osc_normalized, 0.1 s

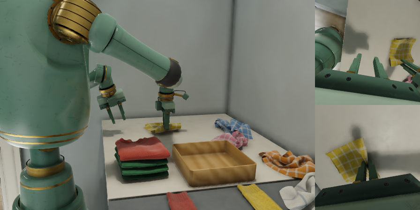R 511 -35 836, 5 5 -100, -37 -93 -7, 8. L 331 68 873, 31 -3 -95, 87 -38 30, 36. Base. Camera -242 -977 1222, 58 78 -24, 80 -60 1

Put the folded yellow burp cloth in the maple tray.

[-0.002, -0.018, 0.054, 0.008, -0.002, -0.020, 0.92, 0.000, 0.000, 0.000, 0.000, 0.000, 0.000, 0.35, 0.000, 0.000, 0.000]
